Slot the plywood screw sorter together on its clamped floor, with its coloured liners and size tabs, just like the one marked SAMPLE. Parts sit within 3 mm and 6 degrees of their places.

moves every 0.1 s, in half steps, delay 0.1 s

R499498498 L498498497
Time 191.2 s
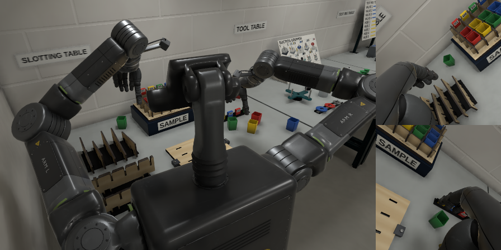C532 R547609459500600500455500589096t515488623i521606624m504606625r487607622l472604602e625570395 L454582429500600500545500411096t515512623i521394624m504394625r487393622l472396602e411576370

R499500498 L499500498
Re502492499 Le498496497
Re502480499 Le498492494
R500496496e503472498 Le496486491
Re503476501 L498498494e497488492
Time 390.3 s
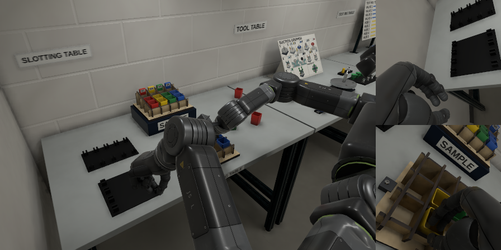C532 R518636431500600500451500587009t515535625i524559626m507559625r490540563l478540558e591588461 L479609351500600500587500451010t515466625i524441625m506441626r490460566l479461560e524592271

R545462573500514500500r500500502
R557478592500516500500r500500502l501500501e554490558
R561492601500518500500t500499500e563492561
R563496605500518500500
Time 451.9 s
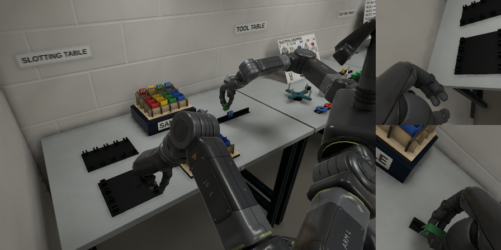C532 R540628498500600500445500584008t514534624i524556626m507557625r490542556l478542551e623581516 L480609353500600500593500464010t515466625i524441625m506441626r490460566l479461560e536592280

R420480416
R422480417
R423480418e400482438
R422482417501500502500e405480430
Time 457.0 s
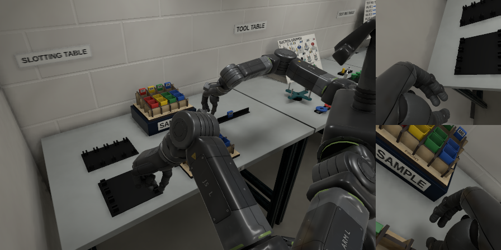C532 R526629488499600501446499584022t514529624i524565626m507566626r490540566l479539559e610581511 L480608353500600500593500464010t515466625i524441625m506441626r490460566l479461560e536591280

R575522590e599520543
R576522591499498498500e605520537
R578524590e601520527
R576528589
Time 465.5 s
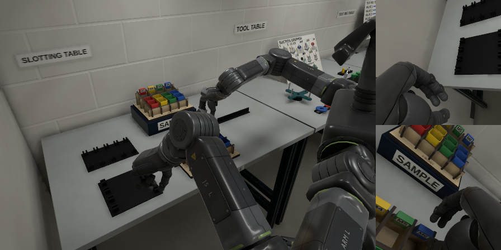C532 R521622467498600502446498584021t514529624i524565626m507565625r490540565l478540558e594575499 L480608353500600500593500464010t515466625i524441625m506441626r490460566l479461560e536591280

R549430425e502416466
R554432422l500499501e511394455
R556436421e513396446
R555442424e515406443
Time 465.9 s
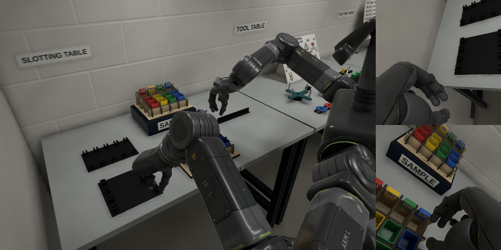C532 R531609452498600502446497584021t514529624i524565626m507565625r490540566l479539560e596557491 L480609353500600500593500464010t515466625i524441625m506441626r490460566l479461560e536592280

R548456431e509432451
R537480447e501462464
R522496471e495488482
R510500489
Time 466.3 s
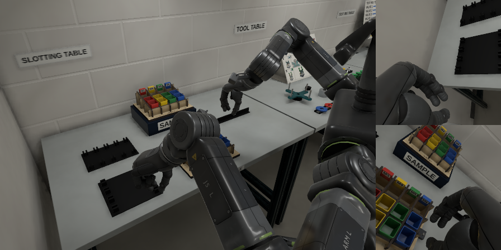C532 R538604441498600502446497584021t514529624i524565626m507565625r490540566l478539560e597547484 L480609353500600500593500464010t515466625i524441625m506441626r490460566l479461560e536591280

hold
hold
hold
hold
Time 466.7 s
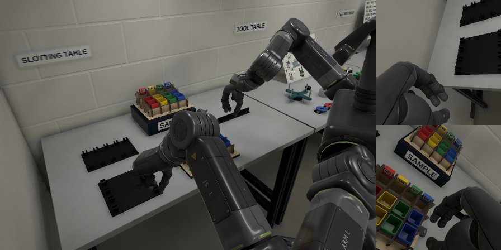C532 R538604440499600502446498584021t514529624i524565626m507565625r490540566l478539560e597547484 L480608353500600500593500464010t515466625i524441625m506441626r490460566l479461560e536592280

hold
hold
hold
hold
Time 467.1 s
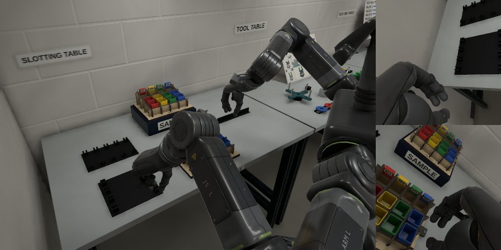C532 R538604440499600502446498584021t514529624i524565626m507565625r490540566l478539560e597547484 L480608353500600500593500464010t515466625i524441625m506441626r490460566l479461560e536592280

hold
hold
hold
hold
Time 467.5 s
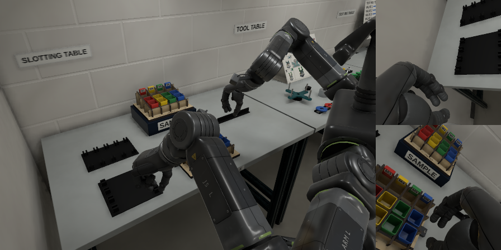C532 R538604440499600502446498584021t514529624i524565626m507565625r490540566l478539560e597547484 L480608353500600500593500464010t515466625i524441625m506441626r490460566l479461560e536592280

done
